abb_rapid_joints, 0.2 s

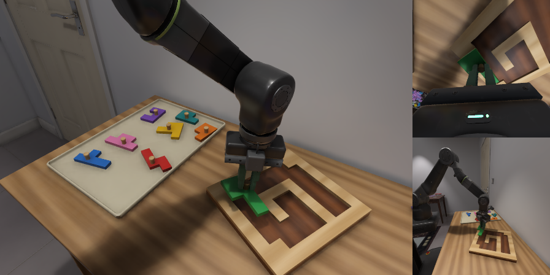R joints 25 55 74 3 53 -50, 541 -291 92, -3 6 -100, 38 -92 -6, 14. Torso joints 478. Base. Camera 151 -397 513, 71 37 -60, 45 -89 -2
MoveAbsJ [25.4,55.1,74.4,2.7,53.2,-49.6], vmax, fine, tool0;
g_MoveTo 14.3;
Set_torso [478.4];
Set_base [0.0,0.0,0.0];

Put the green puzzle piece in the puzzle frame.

MoveAbsJ [27.0,57.5,71.2,2.8,53.7,-56.7], vmax, fine, tool0;
g_MoveTo 0.4;
Set_base [-0.1,-0.2,0.0];
